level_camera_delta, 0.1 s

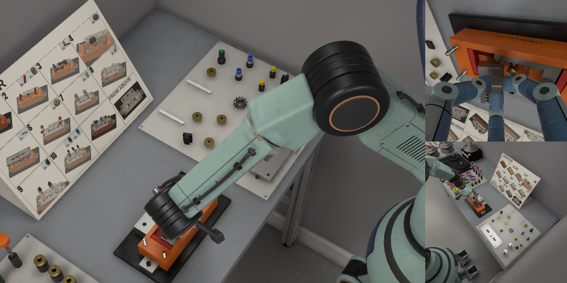R -64 1072 594, -1 87 49, -89 21 -39, 5, tips 0 -12 146, 10 8 146, -6 3 143. Base. Camera 1153, 0 81 58, 100 0 0

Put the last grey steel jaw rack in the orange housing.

R501490501492479491495t500508495i492490495m505497496
